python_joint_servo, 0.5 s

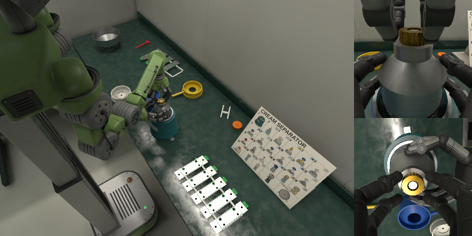R joints -33 -6 73 42 122 144 -15, 449 44 1039, -2 -3 -100, -99 16 2, 30, tips 19 -21 146, 18 25 146, -18 22 146, -18 -24 147. L joints -46 -33 13 95 69 45 5, 445 41 975, 99 -13 -10, -13 -99 0, 72, tips 18 44 146, 18 -44 147, -18 -50 146, -18 49 146. Torso joints 840. Base. Camera 58 -735 1919, 34 54 -77, 83 -55 -2
right.servo_j([-0.583, -0.111, 1.275, 0.737, 2.135, 2.516, -0.259])
right.gripper.move(0.030)
right.move_thumb(0.019, -0.021, 0.146)
right.move_index(0.018, 0.025, 0.146)
right.move_middle(-0.018, 0.022, 0.146)
right.move_ring(-0.018, -0.024, 0.147)
left.servo_j([-0.806, -0.577, 0.233, 1.653, 1.204, 0.787, 0.082])
left.gripper.move(0.072)
left.move_thumb(0.018, 0.044, 0.146)
left.move_index(0.018, -0.044, 0.147)
left.move_middle(-0.018, -0.050, 0.146)
left.move_ring(-0.018, 0.049, 0.146)
torso.move(0.840)
base.move(0.000, 0.000, 0.000)

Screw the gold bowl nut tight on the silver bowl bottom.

right.servo_j([-0.580, -0.104, 1.269, 0.734, 2.139, 2.516, -0.256])
right.gripper.move(0.042)
right.move_thumb(0.018, -0.029, 0.147)
right.move_index(0.018, 0.029, 0.147)
right.move_middle(-0.018, 0.028, 0.147)
right.move_ring(-0.018, -0.029, 0.147)
left.servo_j([-0.807, -0.573, 0.236, 1.650, 1.209, 0.793, 0.075])
left.move_middle(-0.018, -0.044, 0.147)
left.move_ring(-0.018, 0.043, 0.146)
